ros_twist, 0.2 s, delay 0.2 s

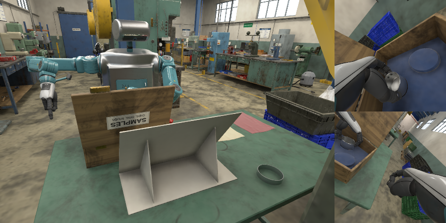R 418 -386 159, 0 0 -100, 100 -2 0, 0, tips 33 78 95, 29 110 121, 6 40 64. L 573 -95 62, 0 0 -100, -62 79 0, 53, tips 15 -12 124, 21 -80 125, 4 -80 126. Base. Camera 1305 -43 502, -90 22 -38, 23 97 2

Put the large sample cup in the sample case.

right_twist: {linear: {x: 0.000, y: 0.000, z: 0.000}, angular: {x: 0.00, y: 0.00, z: 0.00}}
right_gripper: {position: 0.000}
right_thumb: {thumb_x: 0.000, thumb_y: 0.000, thumb_z: 0.000}
right_index: {index_x: 0.000, index_y: 0.000, index_z: 0.000}
right_middle: {middle_x: 0.000, middle_y: 0.000, middle_z: 0.000}
left_twist: {linear: {x: 0.001, y: -0.001, z: -0.020}, angular: {x: 0.00, y: 0.00, z: 0.00}}
left_gripper: {position: 0.038}
left_thumb: {thumb_x: 0.000, thumb_y: 0.000, thumb_z: 0.000}
left_index: {index_x: 0.000, index_y: 0.000, index_z: 0.000}
left_middle: {middle_x: 0.000, middle_y: 0.000, middle_z: 0.000}
cmd_vel: {linear: {x: 0.000, y: 0.000}, angular: {z: 0.00}}
